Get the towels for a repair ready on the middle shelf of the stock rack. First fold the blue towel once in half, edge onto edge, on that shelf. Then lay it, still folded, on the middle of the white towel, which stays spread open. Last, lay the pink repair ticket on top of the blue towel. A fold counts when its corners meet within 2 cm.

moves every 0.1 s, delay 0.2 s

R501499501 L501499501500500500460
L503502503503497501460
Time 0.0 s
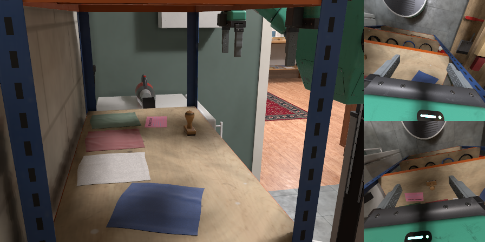C518 R540526512500600501519500402110e540453603 L565523418500600500519500402110e642449369

L507507504507492503460
L511513505512487505460
L514517505517483507460
L512516505517483507478
L508512505513487505500
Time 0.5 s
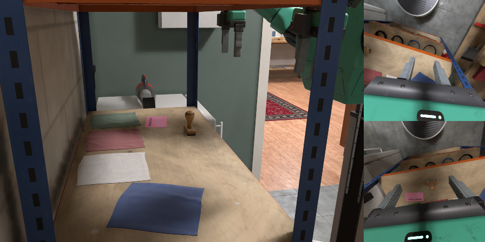C518 R540526512501600501519500402110e540453603 L568527419494599513532514406033e647457364

L505509504509490503500
L503507504508491503500e512538491
L503508504508491503500e514528496
L501510504511489504500e523503504
L499512503513487505500e528482512
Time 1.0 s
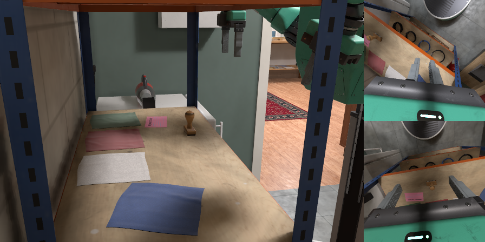C518 R539526512501600501519500402110e540453603 L571534421480593531549537421022e659484354

L496513502514484506500e527479513
L490515501517482506500e520488509
L484516499519481507500
L483516498517482507500
L484513498515484506500
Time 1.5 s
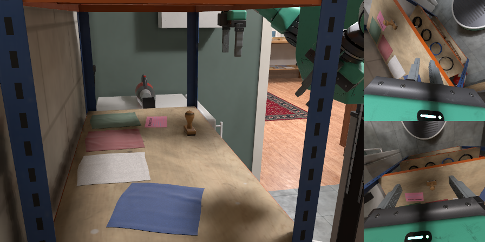C518 R540526512500600501519500402110e540453603 L567541422461579547563560451022e672480359

L487510499512486505500
L491507499509490504500
L496503501505495502500
L499500501
hold
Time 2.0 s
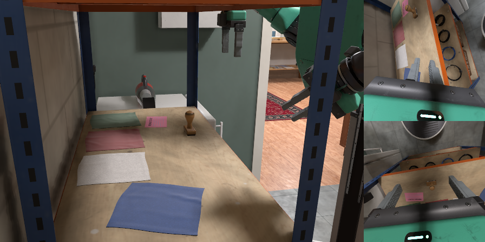C518 R540526512500600501519501402110e540453603 L560548421442563552565574482022e673481359

hold
hold
hold
L502498502
L502498503
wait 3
L500499501500499501500
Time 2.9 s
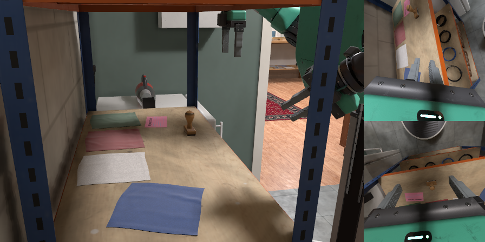C518 R540526512500600501519501402110e540453603 L560548421442563552565574483022e673481359

L497497501502498502500
L491495502506496503500
L483493502511493505500
L475491501515490507500
L469489500518488508500
L464488499521486509500
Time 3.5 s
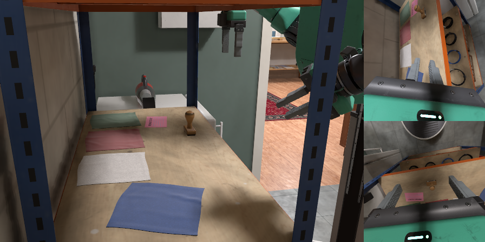C518 R540526512500600501519501402110e540453603 L555546421436555553562578493022e672485357

L460488497523484509500
L457490494525482509500
L455494493526480508500
L455498493526480507500
L455504493525479505500e452537496
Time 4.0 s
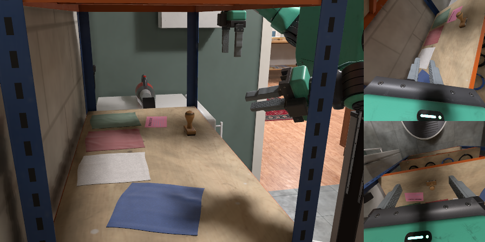C518 R540526512500600501519501402110e540453603 L535541420416523548545580540022e661503352

L456509495524479503500e447532499
L459513498521480501500e444525502
L463518500518481500500e442520506
L467518503515481500500e441515509
L472518505512482499500e441507512
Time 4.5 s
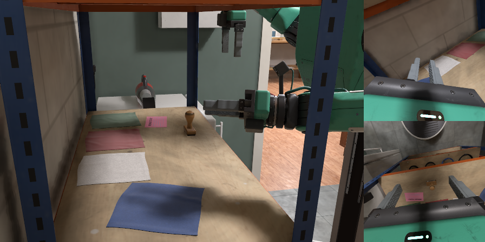C518 R540526512500600501519501402110e540453603 L511544417402501519517554582022e636521350

L477517506508483499500e444502514
L482514505505484499500e448498516
L486511505503486499500e454495516
L490507504501488500500e460493516
L493504503499490500500e467493515
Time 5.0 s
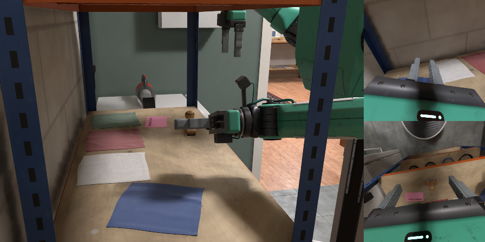C518 R540526512500600501519501402110e540453603 L496554419401500488489537592022e607524357

L496501502499492500500e474493513
L498500502499494501500e480493510
L499499501499496501500
hold
hold
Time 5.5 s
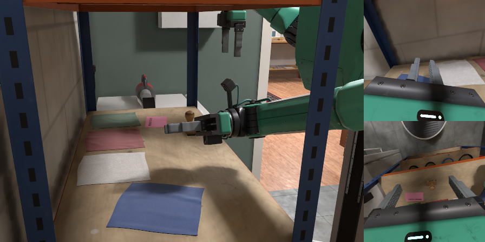C518 R540526512500600501519501402110e540453603 L492556420404499472474537589022e592520363

hold
hold
hold
L501499501e503510500
Le509520498
Le513528498
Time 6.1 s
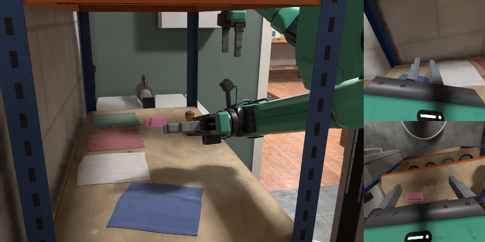C518 R540526512500600501519501402110e540453603 L491556420404499470472537589022e591520364

Le514530499
Le513529501
Le513528502
Le513529503
Le512529505
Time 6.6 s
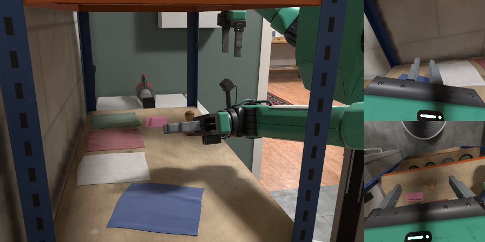C518 R540526512500600501519500402110e541453603 L492556420405499470472537589022e597534363

L501498501e512529506
Le512529508
Le512529509
Le512530511
Le512531513
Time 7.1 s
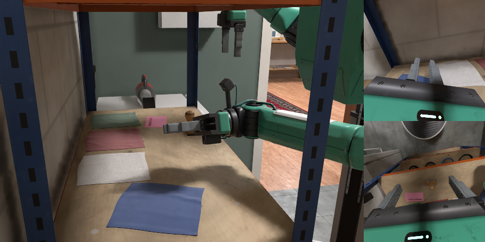C518 R540526512500600501519500402110e540453603 L492556420405499470472537589022e604549365

Le512531515
Le512531517
Le512532519
Le509525516
hold
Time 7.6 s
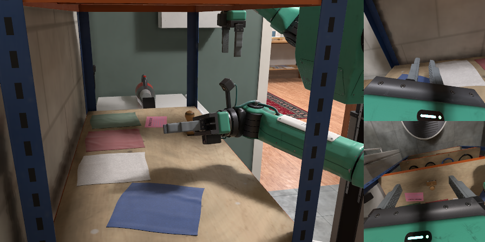C518 R540526512500600501519500402110e540453603 L492556420405499470472537589022e611565372

hold
hold
L498501497502494497500
L495503494505488494500
L491505493509483491500
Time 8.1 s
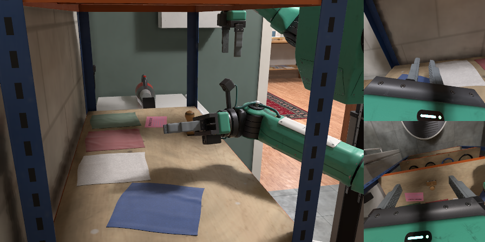C518 R540526512500600501519501402110e540453603 L492556420405500469471537589022e614571376

L490508491511479489500
L489509490513476489500
L490510489514476490500
L490511489516476490500
L490511488516476491500
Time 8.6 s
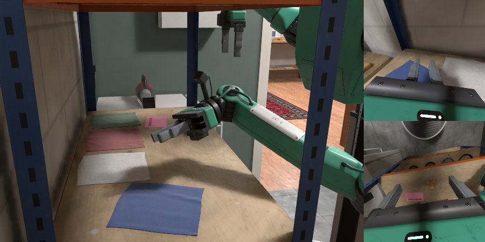C518 R540526512500600501519501402110e540453603 L486561415423524440446527580022e599577389

L490512488517477493500
L490514488518477494500
L491516488518477495500
L491517488519478496500
L491518487519478498500
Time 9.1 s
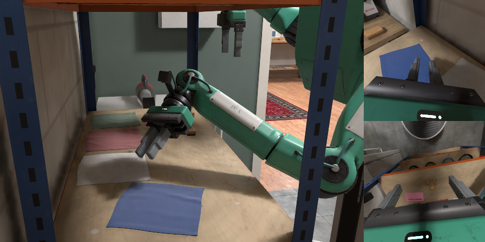C518 R540526512500600501519501402110e540453603 L480568408458554427419515557022e581577408

L491518487519479499500
L492517489517482500500
L493514491514485501500
L495510493511488501500
L497506495508492502500
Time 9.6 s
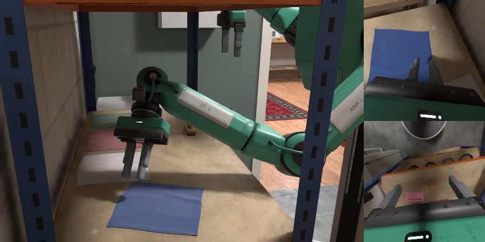C518 R540526512500600501519500402110e540453603 L474578401486578439404504527022e569571420

L499503498504496501500
hold
hold
hold
hold
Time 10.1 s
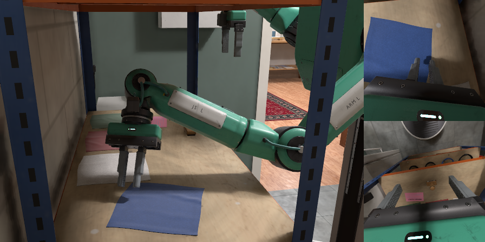C518 R540526512500600501519500402110e541453603 L473581400491584446401501517022e565568423

hold
L502499499
L502499498
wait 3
L500500503
L500503509501499501500
L500506511
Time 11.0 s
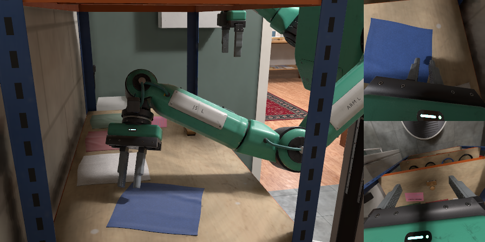C518 R540526512500600501519500402110e540453603 L473581399491584446401501517022e565568422

L500506506
L501504502
L501503500
L501502500
L501501500
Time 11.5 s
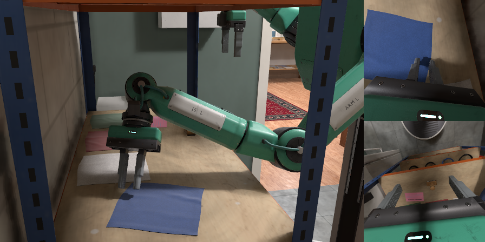C518 R540526512500600501519500402110e540453603 L473584402491584446401500516022e566569424

L502501501
L502501501
L501501500
hold
hold
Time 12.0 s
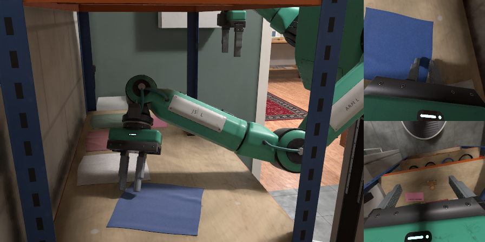C518 R540526512500600501519500402110e540453603 L473585402491584446401500516022e566570424

hold
L501500500
L501501500
L502502500
L502502500
L501501500
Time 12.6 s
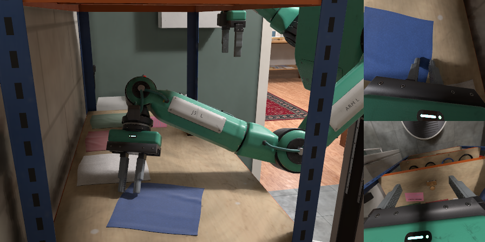C518 R540526512500600501519500402110e540453603 L472586402491584446401500516022e566570424

L501501500
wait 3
L501502500
hold
L501503500
hold
hold
L502503500500500500493
L504502500
L505502500501500500493
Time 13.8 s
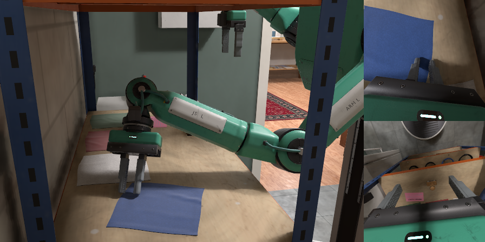C518 R540526513500600501519500402110e540453603 L473586402491584446401499516022e566570424

L505503499501500500495
L506503499
L506502499500500499497
L505502498
L504503498500500499497
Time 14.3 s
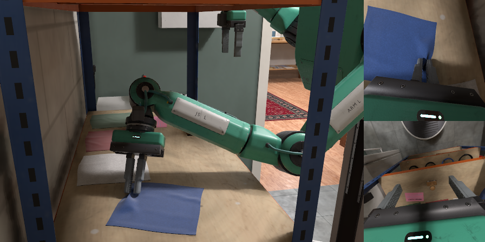C518 R540526513500600500519500402110e540453603 L474586402490584446401499516004e568572424

hold
hold
hold
L505496499
L509489498501500500504
L513480497501500502500
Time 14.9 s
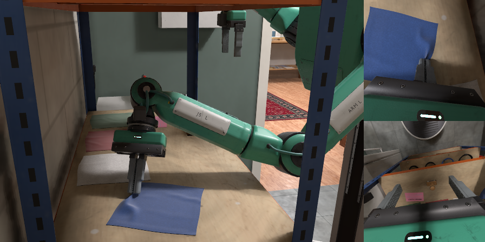C518 R540526513500600500519500402110e540453603 L475586402490584446401499516002e568572423

L518475497501499503500
L524477497501499504500
L527483497500500504500
L530492496500500504500
L531498496501500505500e523519495
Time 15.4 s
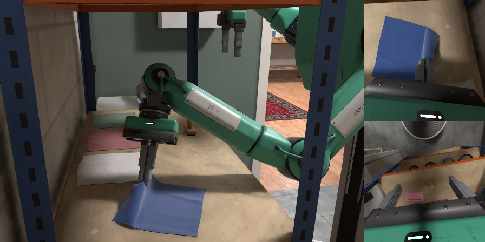C518 R540526512500600501519500402110e540453603 L483577401487584448401495516002e572575420

L530506495501500505500e526522497
L528512496500500505500e527521497
L523514497500499504500e525517498
L517514498
L511513499500500501500
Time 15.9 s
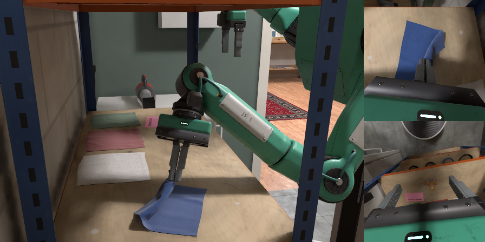C518 R540526512500600501519500402110e541453603 L498578398479583449402486516002e585585416

L507511500500500501500
L504505500
hold
hold
hold
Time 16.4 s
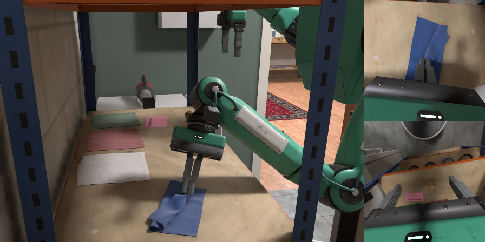C518 R540526512500600501519500402110e540453603 L503584398478583449403483515002e593590416

hold
hold
L501499501
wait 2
L501499501
hold
L501499501500500500518
L503496500500501501500
L504492499500501500500
L500487497499500496500e486494508
L493481496498500491500e468495543
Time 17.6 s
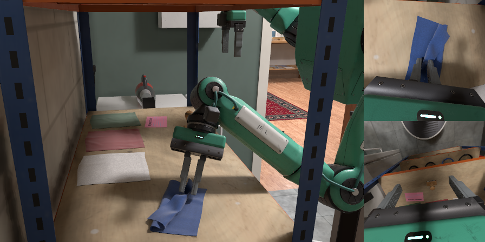C518 R540526512500600501519500402110e540453603 L503584398477583449403483516020e593590416

L491481497498500488500e459493564
L490486498499500489500e464488553
L486491496499500494500e474485532
L486496494e483488517
Le492494507
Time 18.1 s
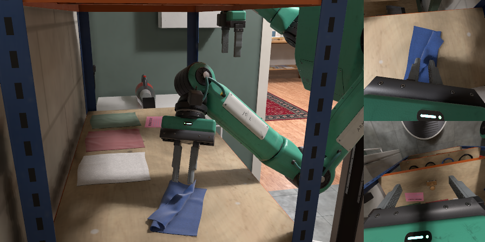C518 R539526513501600501519500402110e540453603 L500576396489584447401498517020e580587435

L499499499
hold
hold
L494501492499499500500e493495504
L486503483499498500500e487489506
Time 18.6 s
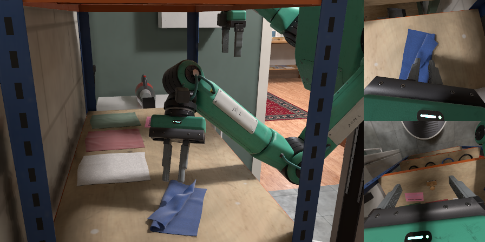C518 R540526512500600501519500402110e540453603 L496575395490584447401499517020e575584439

L478504475500497501500e483484498
L474505470500497502500e483481488
L475507471500498503500
L480510477500498503500
L490514487
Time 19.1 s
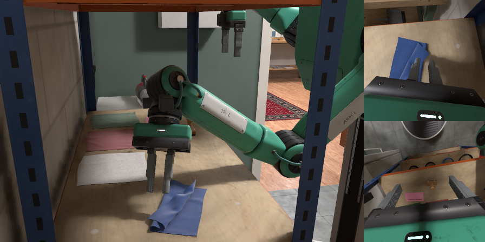C518 R539526513500600501519500402110e540453603 L487577385492584446401499513020e569578438

L497516495
L500515499
L501510500
L500505500
L499501501
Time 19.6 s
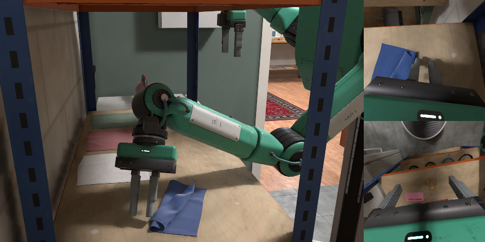C518 R540526512500600501519500402110e541453603 L482585379491584446401497511020e568576435

L497501502
L495501503
L493501504
L494501504
L496499503
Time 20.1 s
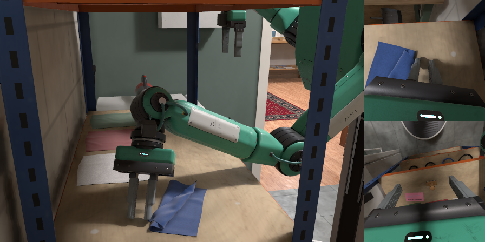C518 R540526512500600501519500402110e540453603 L480586379491583446401497511020e568575435

L499496501
L500490500
L502486500500500500500
L507486500500500499500
L513489499500500497500
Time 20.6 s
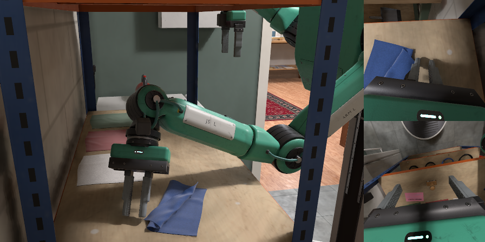C518 R539526512500600501519500402110e540453603 L478585380491584446401497511020e566574435

L515493499500500496500
L514497499499500497500
L509498499
L504499500500500499500
hold
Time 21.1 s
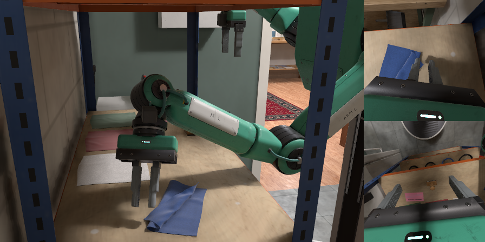C518 R540526512500600501519500402110e541453603 L483580380495584445401501511020e567575434

hold
L505507498500496499503
L508515497500494499500
L506516497500496499495
L503510499e500501504
